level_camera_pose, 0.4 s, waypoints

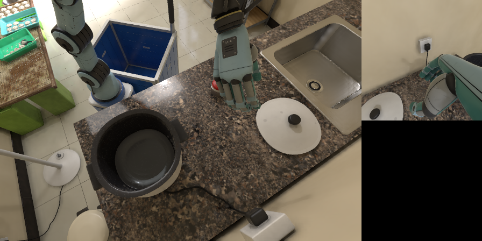R 185 383 259, 56 82 -14, -27 2 -96, 70, tips 18 14 148, 25 102 150, 5 103 149, -15 102 145, -33 104 130. Camera 649, -2 91 41, 100 3 0
R546596315556582486473502404070t500500500i500500500m500500500r500500500l500500500

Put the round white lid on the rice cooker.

R582611318552585489480500402071t500497500i500498499m500497500r500498500l500499500
